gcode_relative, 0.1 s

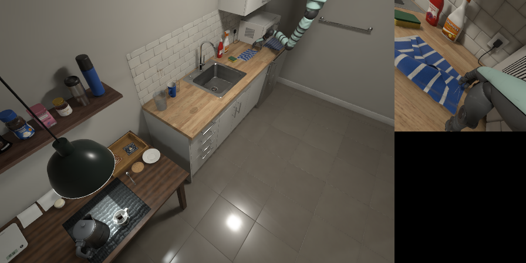R 476 -141 214, -2 0 -100, 99 13 -2, 83, tips 15 0 125, 25 97 126, 5 98 125, -15 95 121, -38 95 106. Base. Camera -401 2166 1397, 40 -50 -77, -78 -62 -1

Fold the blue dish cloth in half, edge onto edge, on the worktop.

G91 G1 X16.6 Y-3.4 Z1.2 A0.5 B-0.2 C-2.7 S84.0
